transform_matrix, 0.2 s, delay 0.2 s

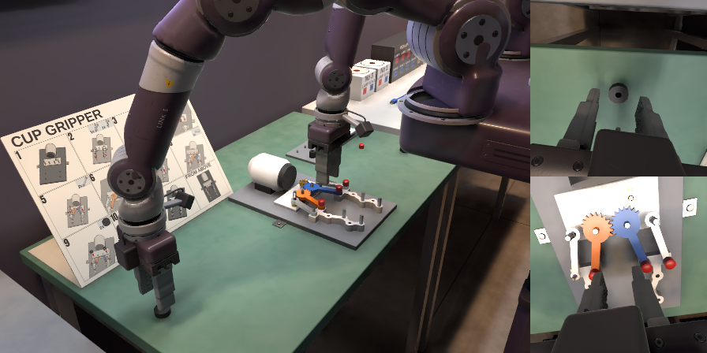R 321 64 92, 0 1 -100, 0 -100 -1, 32. L 374 514 55, 0 0 -100, 99 -14 0, 44. Base. Camera -127 858 571, 54 -69 -47, -79 -61 -2
right matrix: 1.000 -0.002 0.005 0.321 -0.002 -1.000 0.013 0.064 0.005 -0.013 -1.000 0.092; gripper: 0.032
left matrix: 0.141 0.990 -0.004 0.374 0.990 -0.141 -0.004 0.514 -0.005 -0.003 -1.000 0.055; gripper: 0.044
base: 0.000 0.000 0.000

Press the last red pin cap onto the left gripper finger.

right matrix: 1.000 -0.003 0.003 0.350 -0.003 -1.000 0.008 -0.033 0.003 -0.008 -1.000 0.088
left matrix: 0.141 0.990 -0.004 0.375 0.990 -0.141 -0.003 0.514 -0.004 -0.004 -1.000 0.055
